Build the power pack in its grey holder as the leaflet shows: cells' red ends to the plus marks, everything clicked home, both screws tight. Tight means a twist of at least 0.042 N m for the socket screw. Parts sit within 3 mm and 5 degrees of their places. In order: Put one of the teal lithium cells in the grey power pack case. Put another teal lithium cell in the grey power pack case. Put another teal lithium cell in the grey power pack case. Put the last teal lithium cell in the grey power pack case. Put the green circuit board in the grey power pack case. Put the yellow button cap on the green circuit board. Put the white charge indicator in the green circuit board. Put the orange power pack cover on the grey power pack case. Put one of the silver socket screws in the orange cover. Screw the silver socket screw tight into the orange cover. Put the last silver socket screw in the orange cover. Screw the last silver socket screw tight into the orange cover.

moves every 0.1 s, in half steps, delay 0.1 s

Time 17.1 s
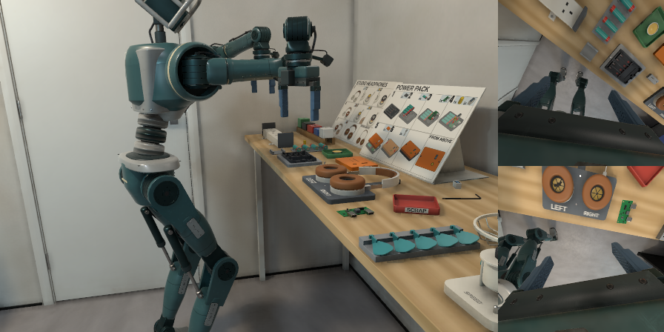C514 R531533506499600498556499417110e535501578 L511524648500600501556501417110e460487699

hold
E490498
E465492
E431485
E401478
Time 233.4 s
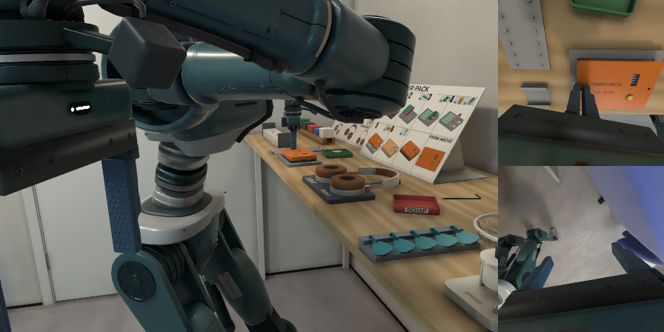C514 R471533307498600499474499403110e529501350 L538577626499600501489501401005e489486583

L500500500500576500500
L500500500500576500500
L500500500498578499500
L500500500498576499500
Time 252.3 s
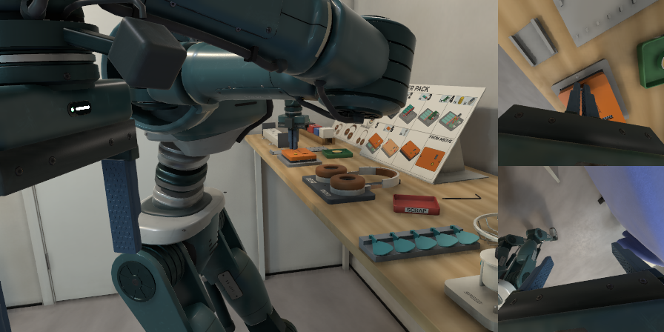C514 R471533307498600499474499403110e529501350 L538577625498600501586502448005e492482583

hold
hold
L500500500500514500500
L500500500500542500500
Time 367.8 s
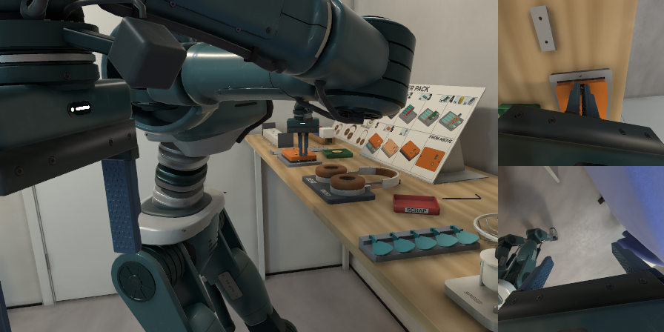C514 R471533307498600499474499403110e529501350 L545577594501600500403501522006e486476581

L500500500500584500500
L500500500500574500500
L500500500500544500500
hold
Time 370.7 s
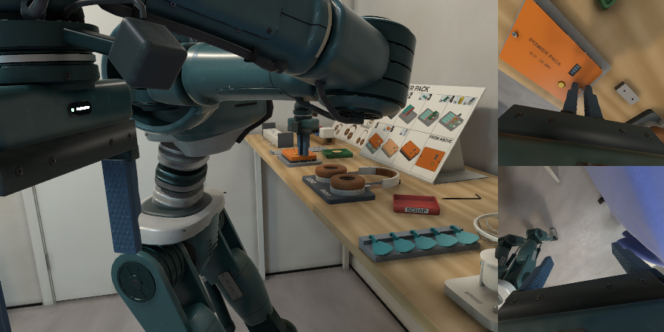C514 R471533307498600499474499403110e529501350 L543577595499600501564501424013e497467578

hold
L500500500500500500496
hold
L500500500500500500497
hold
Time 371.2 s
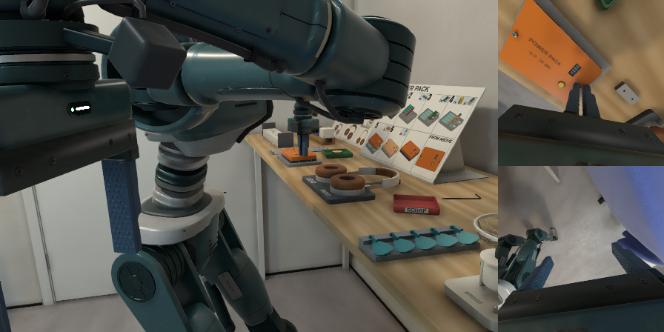C514 R471533307498600499474499403110e529501350 L543577595499600500564501423007e497467578

hold
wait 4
L500500500500510500500
L500500500500540500500
L500500500500568500500
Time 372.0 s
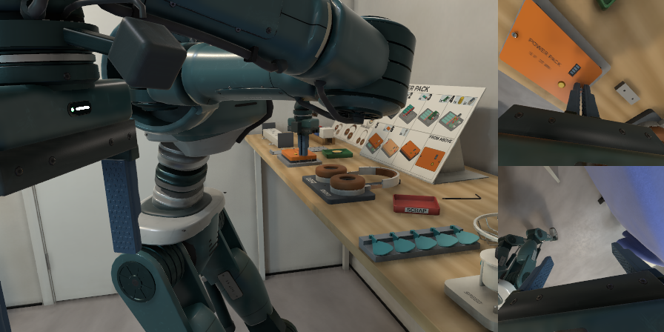C514 R471533307498600499474499403110e529501350 L543577595499600501562501422006e497467578

L500500500500580500500
L500500500500582500500
L500500500500582500500
L500500500500584500500
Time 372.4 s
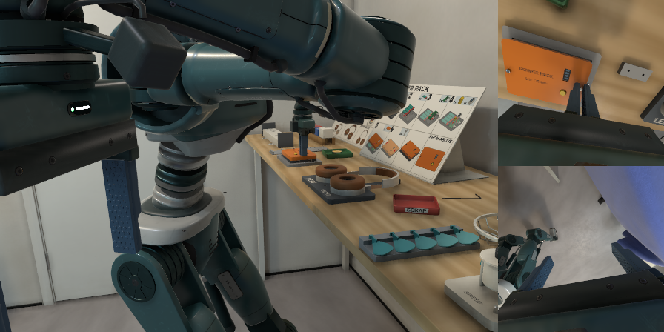C514 R471533307498600499474499403110e529501350 L544577595500600501514501401006e494469579

L500500500499584502500
L500500500500584500500
L500500500500582500500
L500500500500582500500
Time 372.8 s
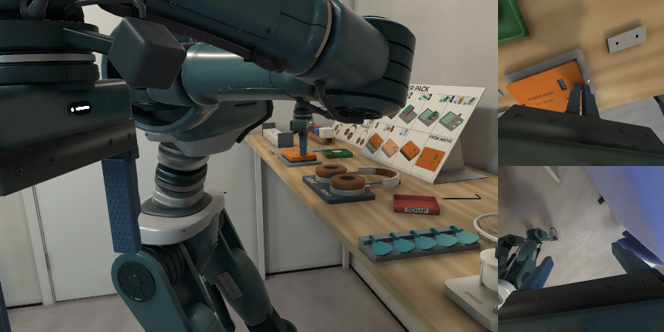C514 R471533307498600499474499403110e529501350 L544577595500600501456501410006e491472580

L500500500500584500500
L500500500500584500500
L500500500500582500500
L500500500500584500500
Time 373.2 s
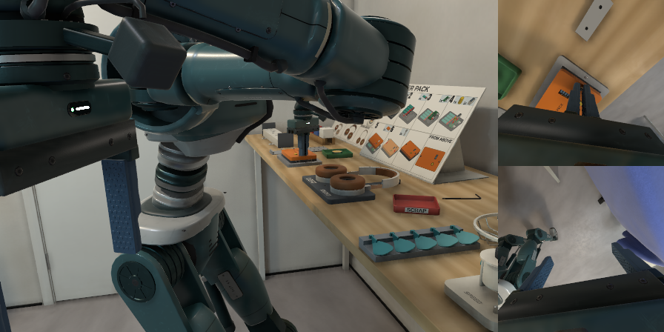C514 R471533307498600499474499403110e529501350 L545577595500600501413501451006e489473580

L500500500500584500500
L500500500500584500500
L500500500500582500500
L500500500500584500500
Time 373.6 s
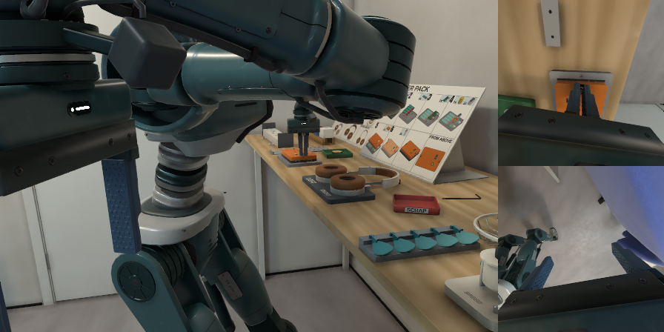C514 R471533307498600499474499403110e529501350 L545577595501600501400501508006e487475580

L500500500500584500500
L500500500500584500500
L500500500500572500500
L500500500500544500500
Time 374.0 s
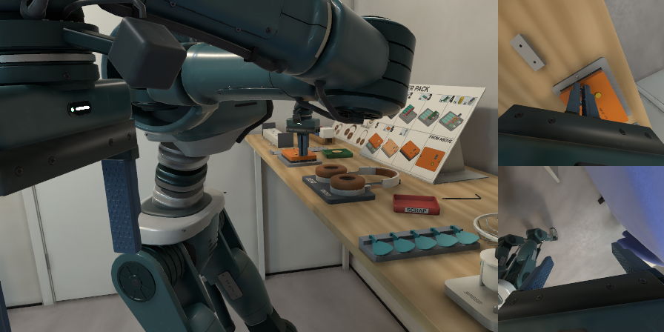C514 R471533307498600499474499403110e529501350 L545577594501600500422500563006e486477581

hold
hold
L500500500500500500515
L500500500500500500507
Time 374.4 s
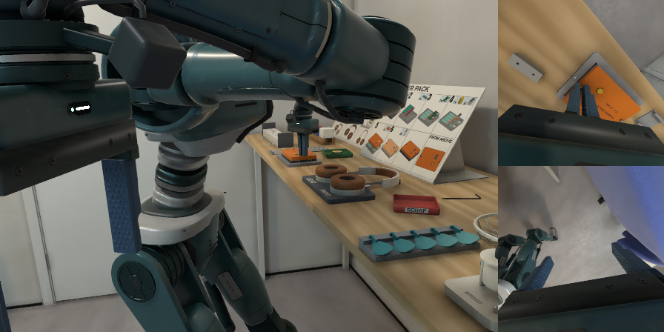C514 R471533307498600499474499403110e529501350 L545577594501600500436500577006e485477581

hold
hold
hold
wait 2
L500500500500486500500
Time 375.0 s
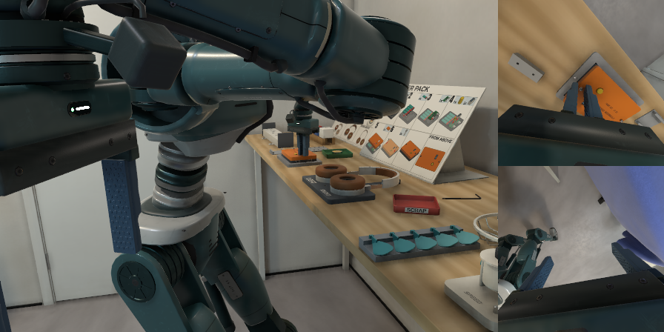C514 R471533307498600499474499403110e529501350 L545577594501600500436500577013e485477581

L500500500500440500500
L500500500500398500500
L500500500500380500500
L500500500500376500500
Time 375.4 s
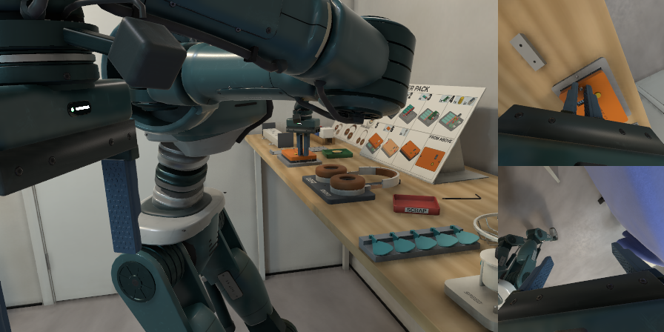C514 R471533307498600499474499403110e529501350 L545577594501600500418501557013e487476581

L500500500500374500500
L500500500500374500500
L500500500500374500500
L500500500500374500500
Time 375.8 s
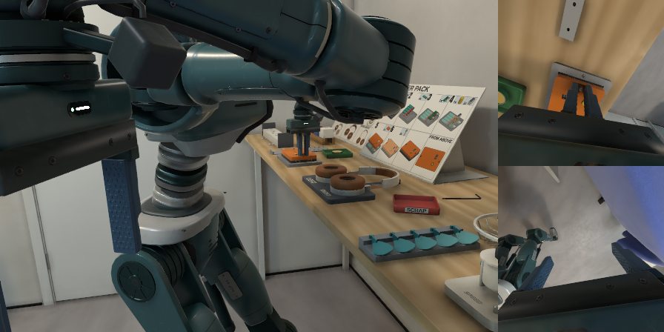C514 R471533307498600499474499403110e529501350 L545577595500600501408501461013e490473580

L500500500500376500500
L501500498500376500500
L501500498500376500500
L500500500500374500500
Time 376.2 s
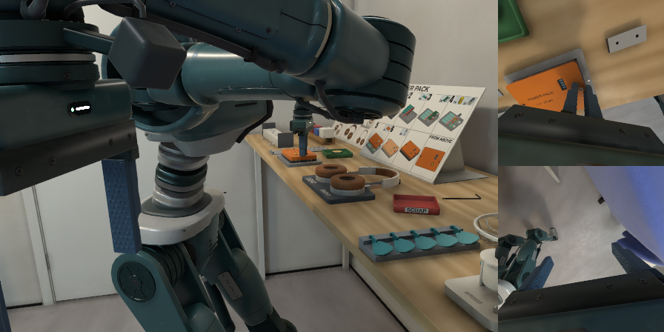C514 R471533307498600499474499403110e529501350 L544577595500600501473501404013e493470579

L500500500500374500500
L500500500500388500500
L500500500500434500500
hold
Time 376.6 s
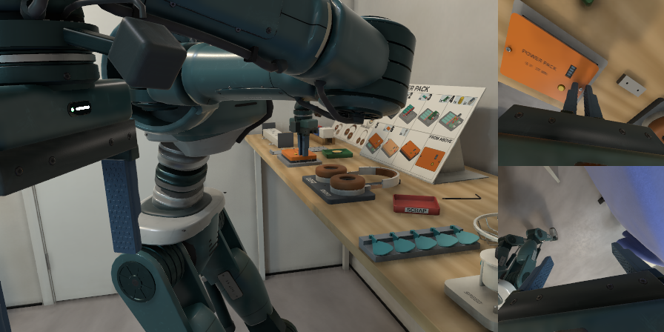C514 R471533307498600499474499403110e529501350 L544577595499600500548501412013e497467578

L497500501
hold
hold
hold
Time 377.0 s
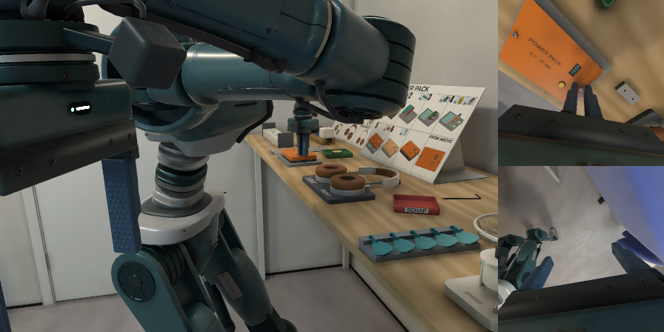C514 R471533307498600499474499403110e529501350 L543577595499600500564501423013e497466578

L500500500500500500496
hold
L500500500500500500497
L500500500500500500497
hold
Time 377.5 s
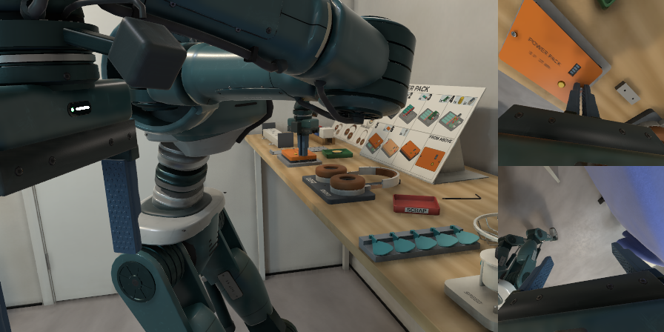C514 R471533307498600499474499403110e529501350 L543577595499600500564501423006e497466578

hold
hold
L500500500500500500504
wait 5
L500500500500510500500
L500500500500540500500
L502500501500568500500
